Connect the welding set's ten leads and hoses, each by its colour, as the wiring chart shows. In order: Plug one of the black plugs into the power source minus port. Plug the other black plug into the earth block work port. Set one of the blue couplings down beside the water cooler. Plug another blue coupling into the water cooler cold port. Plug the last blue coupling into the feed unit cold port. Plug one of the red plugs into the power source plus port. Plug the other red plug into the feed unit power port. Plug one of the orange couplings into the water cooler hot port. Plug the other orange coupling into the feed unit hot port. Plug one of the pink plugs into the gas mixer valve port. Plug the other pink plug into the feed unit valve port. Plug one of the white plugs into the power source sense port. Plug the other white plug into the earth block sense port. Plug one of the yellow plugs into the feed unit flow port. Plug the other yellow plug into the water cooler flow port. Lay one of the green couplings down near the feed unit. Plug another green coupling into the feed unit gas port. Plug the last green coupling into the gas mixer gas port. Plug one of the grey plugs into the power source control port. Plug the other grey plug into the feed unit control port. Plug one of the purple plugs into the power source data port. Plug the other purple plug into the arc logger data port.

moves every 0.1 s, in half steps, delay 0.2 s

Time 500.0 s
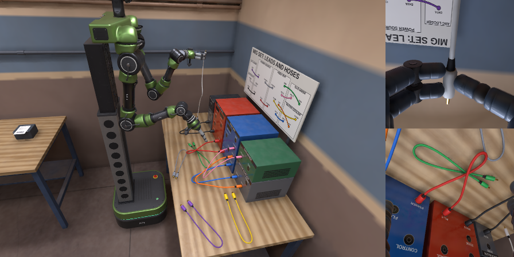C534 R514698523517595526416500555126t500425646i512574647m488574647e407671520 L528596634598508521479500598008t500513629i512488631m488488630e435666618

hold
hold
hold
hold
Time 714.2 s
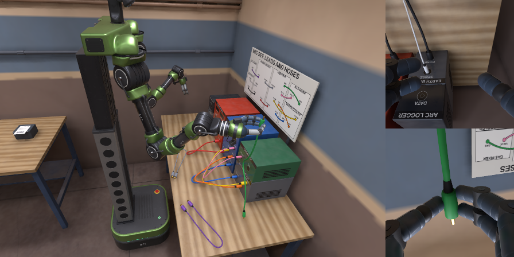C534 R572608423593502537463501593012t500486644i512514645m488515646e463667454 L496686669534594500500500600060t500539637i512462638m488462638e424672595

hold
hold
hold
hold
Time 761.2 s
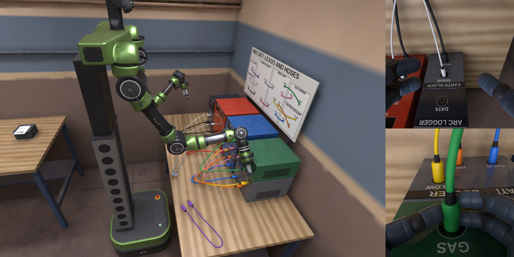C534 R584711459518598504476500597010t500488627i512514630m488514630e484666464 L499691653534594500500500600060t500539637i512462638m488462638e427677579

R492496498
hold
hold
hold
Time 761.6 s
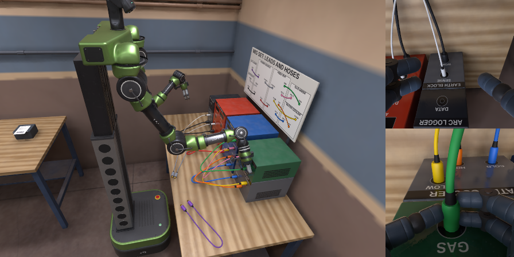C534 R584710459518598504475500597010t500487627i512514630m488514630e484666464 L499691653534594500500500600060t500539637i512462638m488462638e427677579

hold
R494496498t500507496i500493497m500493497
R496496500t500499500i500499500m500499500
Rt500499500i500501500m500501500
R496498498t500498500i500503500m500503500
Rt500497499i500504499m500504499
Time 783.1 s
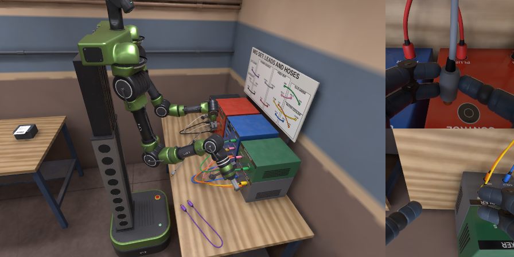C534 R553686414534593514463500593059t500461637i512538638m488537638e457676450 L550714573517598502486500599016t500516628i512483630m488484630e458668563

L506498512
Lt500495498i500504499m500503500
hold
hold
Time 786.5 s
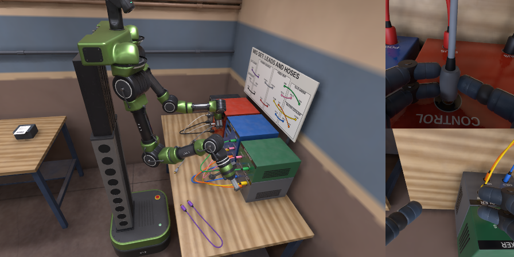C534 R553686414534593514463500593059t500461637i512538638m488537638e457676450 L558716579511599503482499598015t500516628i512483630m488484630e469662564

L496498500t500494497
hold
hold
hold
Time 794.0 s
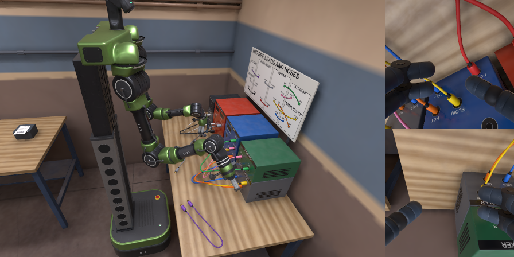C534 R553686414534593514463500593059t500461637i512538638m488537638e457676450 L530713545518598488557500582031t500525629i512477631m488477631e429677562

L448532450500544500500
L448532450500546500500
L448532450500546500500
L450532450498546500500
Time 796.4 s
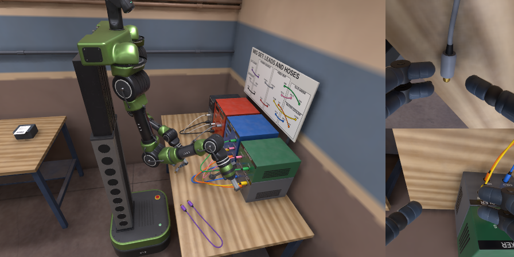C534 R553686414534593514463500593059t500461637i512538638m488537638e457676450 L484754507493599486591500458031t500525629i512477631m488477631e405678574

L496500500
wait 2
L498500500
L498504502
L498508502
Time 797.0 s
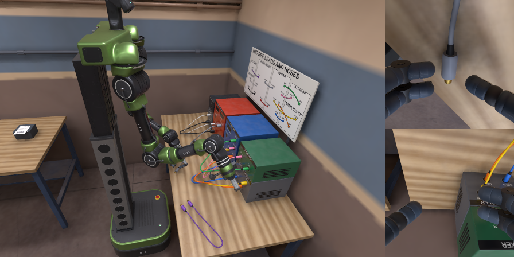C534 R553686414534593514463500593059t500461637i512538638m488537638e457676450 L484755507493599485591500458031t500525629i512477631m488477631e405678573

L498512502500498500500
L500512500
L500512500
L498512502502498498500
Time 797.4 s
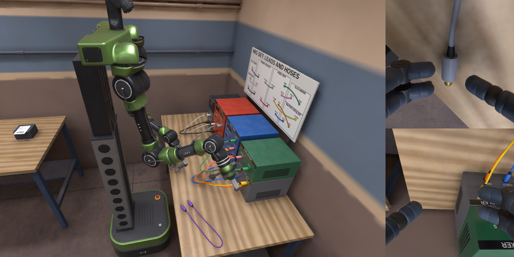C534 R553686414534593514463500593059t500461637i512538638m488537638e457676450 L484756507493599485591500458031t500525629i512477631m488477631e406678573

L498514502
L498514502
L498514502
L498514502
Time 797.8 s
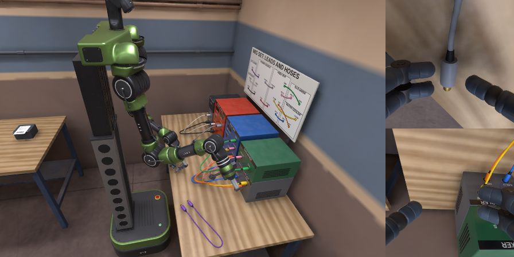C534 R553686414534593514463500593059t500461637i512538638m488537638e457676450 L484759507494599486591500459031t500525629i512477631m488477631e406678573

L498514500
L498514500
L498512500
L498508502
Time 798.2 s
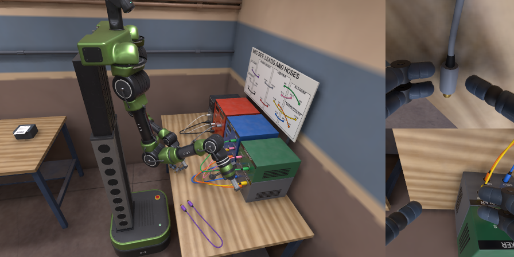C534 R553686414534593514463500593059t500461637i512538638m488537638e457676450 L484761507494599486591500459031t500525629i512477631m488477631e407678572

L498504500
L498504500
L498504500
L498504500
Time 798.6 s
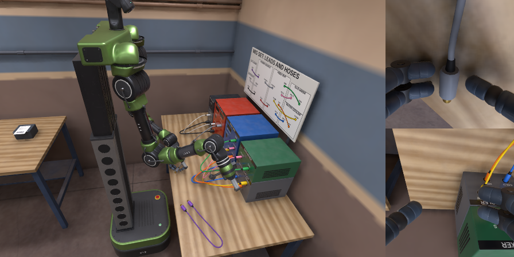C534 R553686414534593514463500593059t500461637i512538638m488537638e457676450 L484762507494599486591500459031t500525629i512477631m488477631e407678572

L498504500
hold
L498504502
L498504502
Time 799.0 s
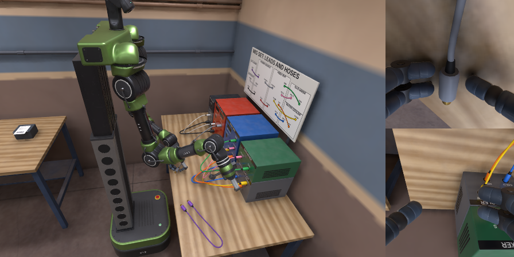C534 R553686414534593514463500593059t500461637i512538638m488537638e457676450 L484763507494599486591500459030t500525629i512477630m488477631e408678572

L498500500
Lt500500501
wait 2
L498500502t500500501
hold
Lt500499500i500501501m500501500
Lt500498499i500501500
L496502502t500495498i500503499m500503499
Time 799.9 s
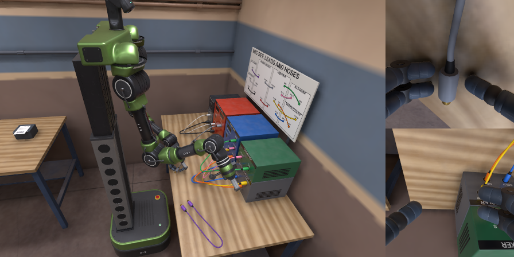C534 R553686414534593514463500593059t500461637i512538638m488537638e457676450 L484763507494599486591500459030t500524630i512477631m488477631e408678572

L496502502t500493497i500505498m500505498
Lt500493497i500506498m500506498
Lt500494497m500506498
Lt500495498i500504499m500505499
Lt500496499i500504499
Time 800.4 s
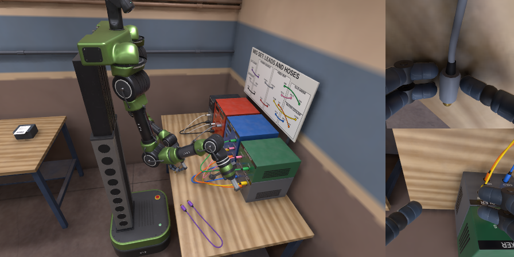C534 R553686414534593514463500593059t500461637i512538638m488537638e457676450 L484764507494599486591500459018t500517627i512482629m488482629e407678572

hold
Lt500496499i500504499m500504499
Li500505499
L500496502500498500500t500498500i500503500m500502500
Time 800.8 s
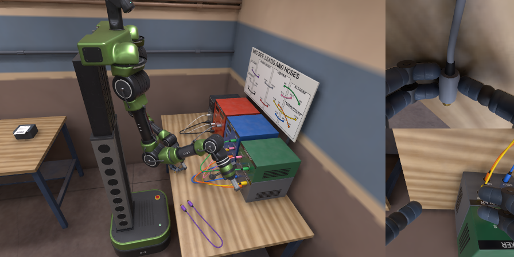C534 R553686414534593514463500593059t500461637i512538638m488537638e457676450 L484763507494599486591500459016t500516627i512483629m488483629e407678572

L502488502498496500500
L506476504496492500500t500497499m500503499
L512462508494484502500i500503499
L522450509494478502500
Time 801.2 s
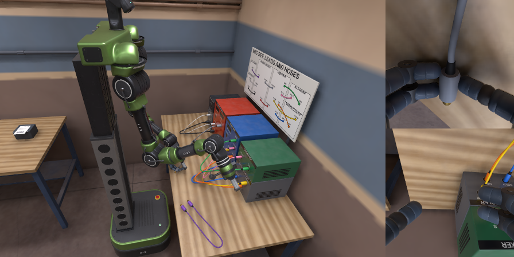C534 R553686414534593514463500593059t500461637i512538638m488537638e457676450 L484763507494599486592500460016t500516628i512483630m488483630e407678572

L533444513492470502500
L541444516492466502500
L547448518494464502500
L551450518494464502500
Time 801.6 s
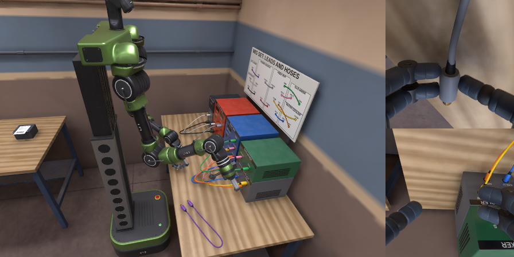C534 R553686414534593514463500593059t500461637i512538638m488537638e457676450 L488755508495598481596500472016t500516628i512483630m488484630e406678572

L555452520494462500500
L555452520494462500500
L555454520494462498500
L553456520496462498500
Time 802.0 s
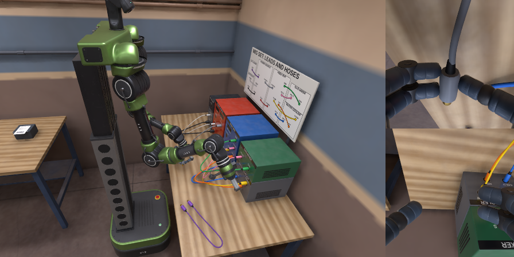C534 R553686414534593514463500593059t500461637i512538638m488537638e457676450 L497747511498597477600500492016t500516628i512483630m488484630e408678570

L551456520496462498500
L549458522496462498500
L547462522496462500500
L545466524498462500500
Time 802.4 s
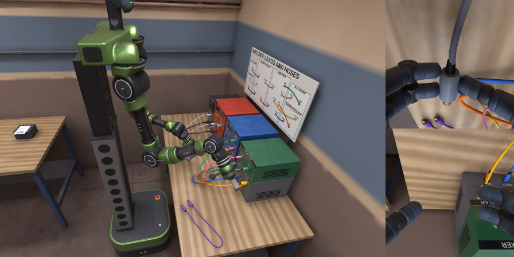C534 R553686414534593514463500593059t500461637i512538638m488537638e457676450 L505740514504596474599500513016t500516628i512483630m488484630e411679568

L543468524500462500500
L541472524500462500500
L539472524502462500500
L539474524502462500500
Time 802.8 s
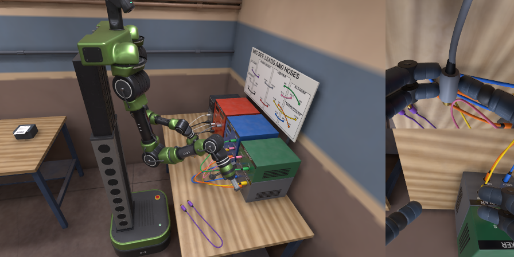C534 R553686414534593514463500593059t500461637i512538638m488537638e457676450 L513735518509596474594500534016t500516628i512483630m488484630e415679566

L539474524502462500500
L539474522502462500500
L537474525502462500500
L537472525500462500500
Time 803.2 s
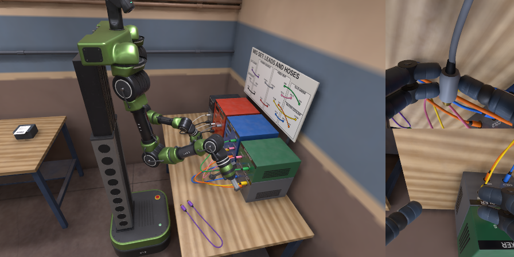C534 R553686414534593514463500593059t500461637i512538638m488537638e457676450 L520731522514596477585500553016t500516628i512483630m488484630e420678564

L537472525500462500500
L539472524500462500500
L537474525502462500500
L537474525502464500500
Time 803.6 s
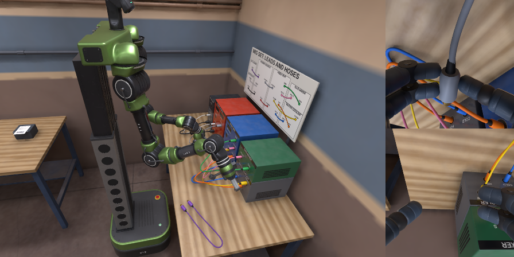C534 R553686414534593514463500593059t500461637i512538638m488537638e457676450 L526727525518596480572500569016t500516628i512483630m488484630e426678561

L537476525502464502500
L535478527502462502500
L535478527502462502500
L533480527502462504500
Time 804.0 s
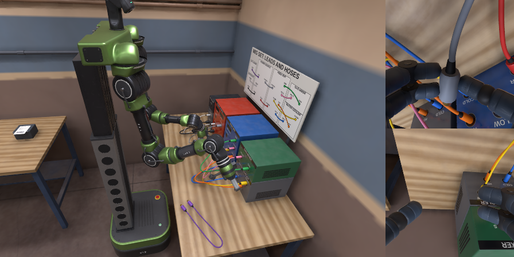C534 R553686414534593514463500593059t500461637i512538638m488537638e457676450 L533723529521597485557500582016t500516628i512483630m488484630e433677558

L533484527502462504500
L531484527502462506500
L531486527502462506500
L529486527502462506500
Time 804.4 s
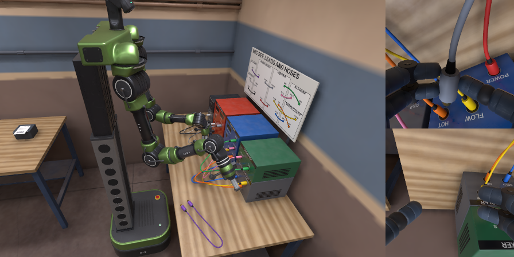C534 R553686414534593514463500593059t500461637i512538638m488537638e457676450 L538720533522597491538500593016t500516628i512483630m488484630e441674555

L529486525502464506500
L529486525502464506500
L531486525502462506500
L533486527500462506500
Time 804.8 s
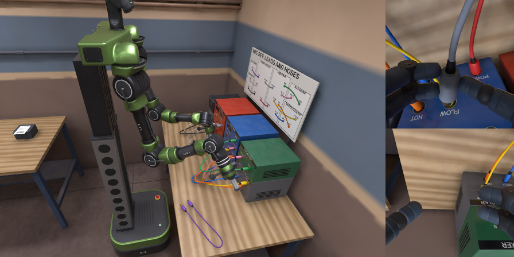C534 R553686414534593514463500593059t500461637i512538638m488537638e457676450 L544718537520598496518500598016t500516628i512483630m488484630e450671553

L537486528500462506500
L543488528500464508500
L551490530500468506500i500504498m500502500
L551492528500474506500
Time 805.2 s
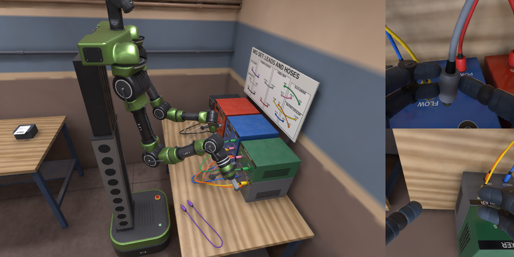C534 R553686414534593514463500593059t500461637i512538638m488537638e457676450 L549717542517599501497500600016t500516628i512483630m488484630e460666551

L543494522498482504500
L529496515498488502500
Lt500496498
L504498506
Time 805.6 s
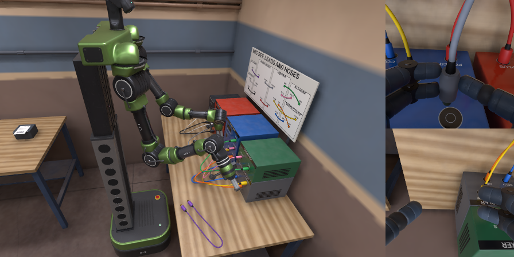C534 R553686414534593514463500593059t500461637i512538638m488537638e457676450 L557716545514599502483500599016t500516628i512484630m488484630e470659551

hold
Lm500503499
hold
hold
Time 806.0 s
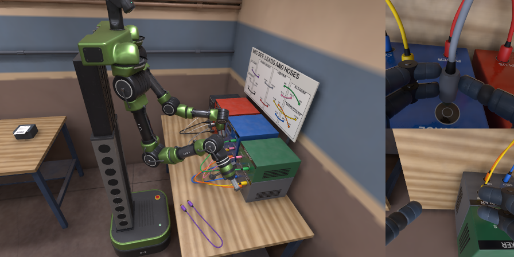C534 R553686414534593514463500593059t500461637i512538638m488537638e457676450 L559716546514599502481500598016t500516628i512484630m488484630e471659551

L502498504
L508498504500498502500
L512498506500496502500
L514498505
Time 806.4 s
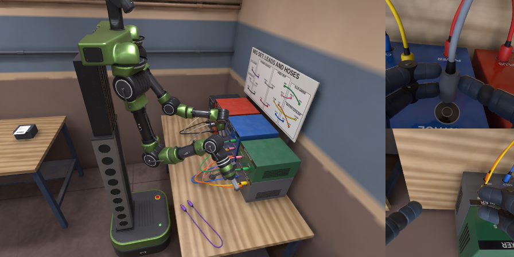C534 R553686414534593514463500593059t500461637i512538638m488537638e457676450 L559716546513599502481500598016t500516628i512484630m488484630e471658551

L510498506500498502500
hold
hold
hold
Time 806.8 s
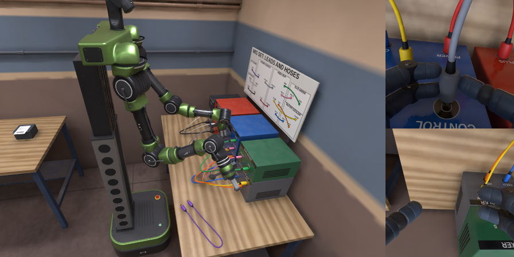C534 R553686414534593514463500593059t500461637i512538638m488537638e457676450 L561716547512599503480500598016t500516628i512484630m488484630e474656550

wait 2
L500496500500500498500
hold
L502496502
hold
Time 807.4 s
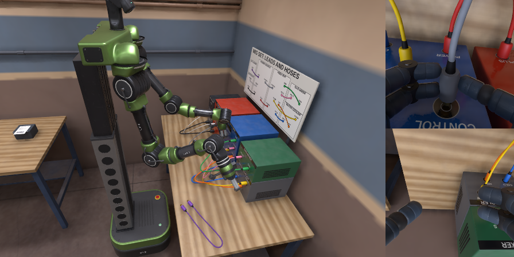C534 R553686414534593514463500593059t500461637i512538638m488537638e457676450 L562716547512599503480500598016t500516628i512484630m488484630e475656550

L502498504
hold
L502498502
L502498502
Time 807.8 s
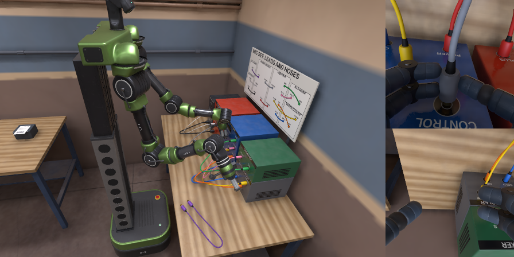C534 R553686414534593514463500593059t500461637i512538638m488537638e457676450 L562716547513599503480500598016t500516628i512484630m488484630e475655550

L502498502
L502498504
L502498504
L502498504
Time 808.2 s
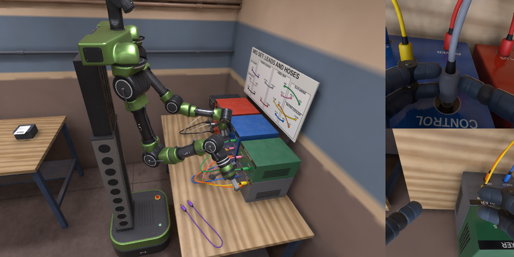C534 R553686414534593514463500593059t500461637i512538638m488537638e457676450 L563716547513599503480500598016t500516628i512484630m488484630e476654550

L502498502
L504498502
L504498502i500504498
L504498504t500495498i500505498m500504499
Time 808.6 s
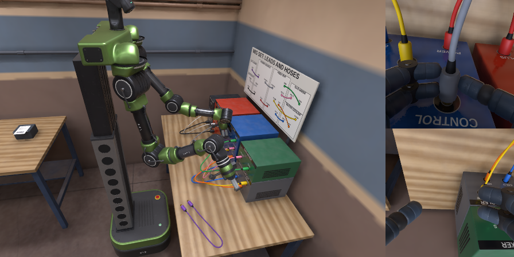C534 R553686414534593514463500593059t500461637i512538638m488537638e457676450 L564716547513599503480500598016t500516628i512484630m488484630e477654550

L504498504t500494498
L506498504t500494497i500506497m500504498
Lt500494497m500505498
L498498502
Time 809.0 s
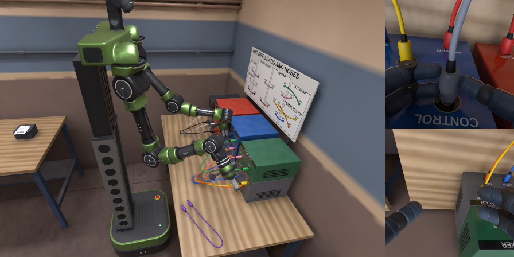C534 R553686414534593514463500593059t500461637i512538638m488537638e457676450 L564716548512599503480500598015t500516628i512484630m488484630e477653550

hold
hold
hold
hold
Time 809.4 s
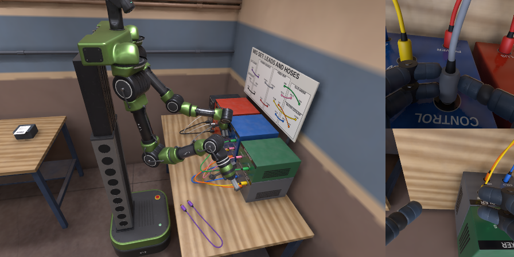C534 R553686414534593514463500593059t500461637i512538638m488537638e457676450 L564716548513599503480500598015t500516628i512484630m488484630e477653550

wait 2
Lt500491495i500509496m500507497
L498496502t500489494i500509495m500508497
L500496502
L502496502i500509495
hold
L504496502t500489493i500511495m500509496
L506498504t500487492i500512494m500511495
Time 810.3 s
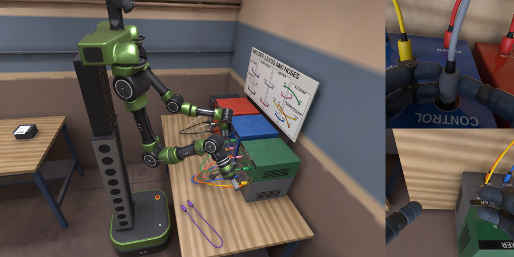C534 R553686414534593514463500593059t500461637i512538638m488537638e457676450 L564716548512599503480500598014t500515628i512484630m488484630e477653550

L506498504t500485490i500513493m500512494
L508498504
L508498504
L508498504t500486491
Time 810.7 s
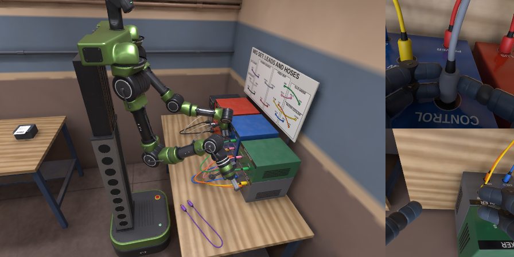C534 R553686414534593514463500593059t500461637i512538638m488537638e457676450 L565716548512599503480500598013t500515627i512484630m488485630e478652550

L510496504
L510496504
L512496506
L512496506
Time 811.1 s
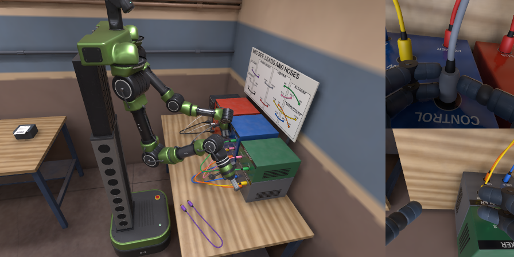C534 R553686414534593514463500593059t500461637i512538638m488537638e457676450 L565716548512599503480500598013t500515627i512484630m488485630e479652550

L514496505
hold
L514496505
hold
